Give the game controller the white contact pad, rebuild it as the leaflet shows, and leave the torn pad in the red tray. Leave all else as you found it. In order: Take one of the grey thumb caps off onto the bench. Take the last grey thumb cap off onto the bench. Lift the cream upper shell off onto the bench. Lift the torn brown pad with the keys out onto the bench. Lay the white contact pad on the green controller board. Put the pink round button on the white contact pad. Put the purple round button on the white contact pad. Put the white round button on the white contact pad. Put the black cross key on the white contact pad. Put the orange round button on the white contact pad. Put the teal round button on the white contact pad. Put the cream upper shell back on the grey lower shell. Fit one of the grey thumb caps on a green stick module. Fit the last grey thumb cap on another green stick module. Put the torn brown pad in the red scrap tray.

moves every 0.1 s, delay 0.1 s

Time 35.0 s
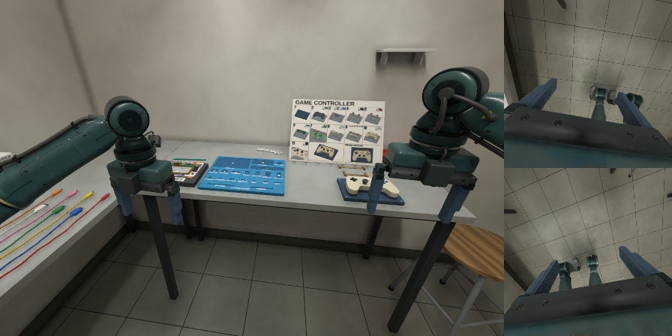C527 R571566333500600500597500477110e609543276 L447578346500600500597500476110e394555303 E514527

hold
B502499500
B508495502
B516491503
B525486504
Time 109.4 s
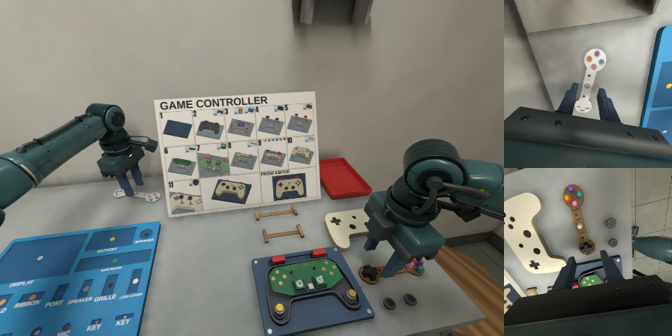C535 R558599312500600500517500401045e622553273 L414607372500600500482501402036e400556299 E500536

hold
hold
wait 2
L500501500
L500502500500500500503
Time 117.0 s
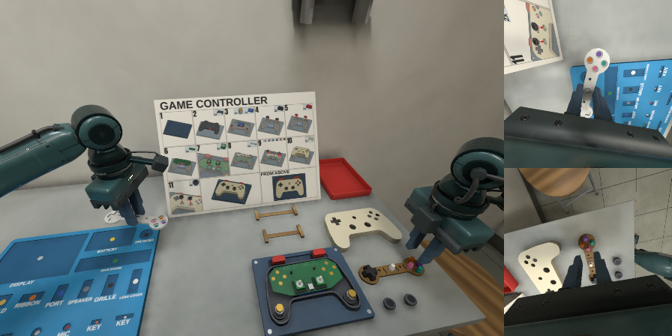C535 R580601317500600499517499401022e629550259 L439595334500600500488500401019e385557285 E500536

L535500490500495500500
L536501491500495500500e517495517
L538501491500495500500
L539501491500495499500e522498518
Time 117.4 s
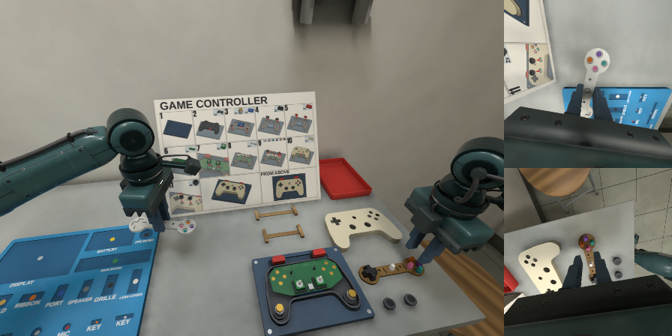C535 R580601317500600499517499401022e629550259 L453595330500600501495501400019e390556291 E500536

L539501490500494499500
L538500489500494500500e524493518
L537499489500495500500e524489517
L535498490500495499500
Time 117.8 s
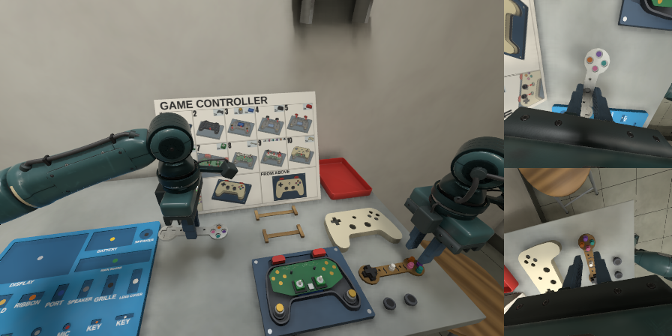C535 R580601317500600499517499401022e629550259 L472595325500600501505501400019e403554301 E500536

L534498489499495499500
L535499489499495500500
L537500489500495500500
L536501491500496500500
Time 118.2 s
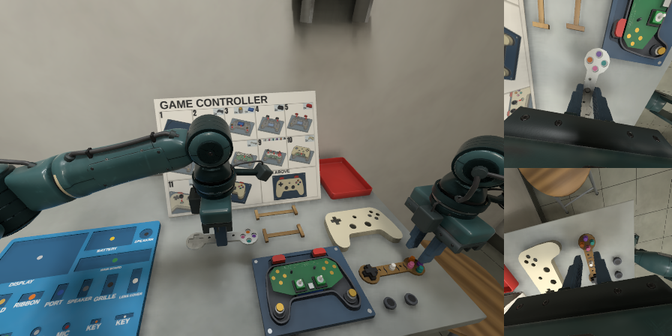C535 R580600317500600499517499401022e629550259 L485594321500600500511500401019e413553305 E500536

L533501493500497500500
L532503496
L531505498
L531506498
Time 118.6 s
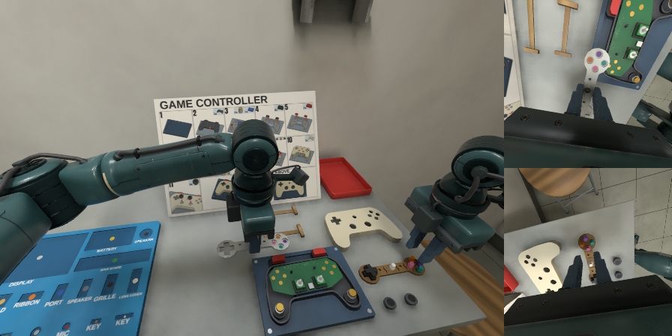C535 R580600317500600499517499401022e629550259 L501595318500600500516500401019e427554309 E500536

L530505498
L530504498
L530503497
L525502497
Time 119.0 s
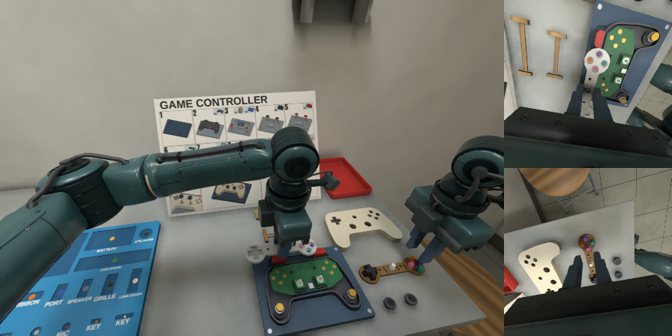C535 R580600317500600499517499401022e629550259 L514597317500600500516500401019e440555311 E500536

L518502498
L510501499
hold
hold
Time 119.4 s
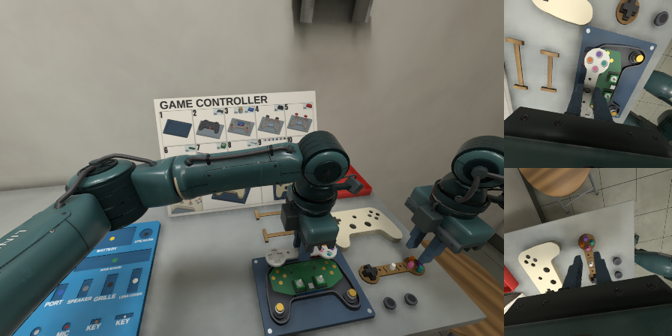C535 R580600317500600499517499401022e628550259 L523598316500600500516500401019e448555310 E500536

hold
L501502498500499500500
L502503495e500498500
L503504492500499500500
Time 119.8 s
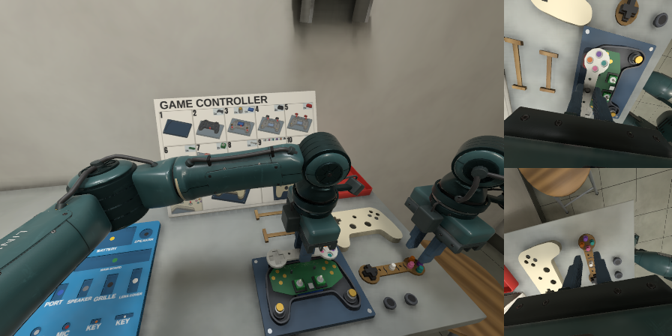C535 R580600317500600499517499401022e629550259 L523599315500600500517500401019e448555310 E500536

L503504491
L503505492500499500500
L503505494
L502506496500499500500
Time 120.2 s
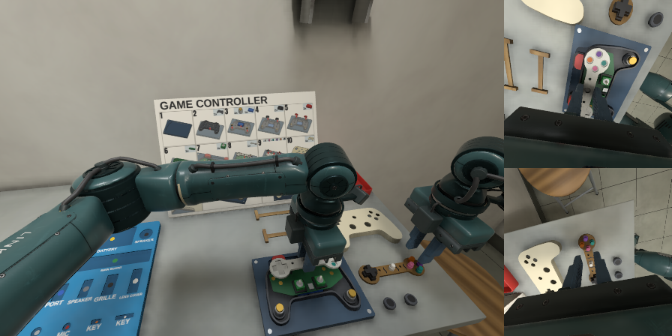C535 R580601317500600499517499401022e629550259 L524601312500600500518500402019e449555310 E500536

L501506499
L500505500
L500503500
hold
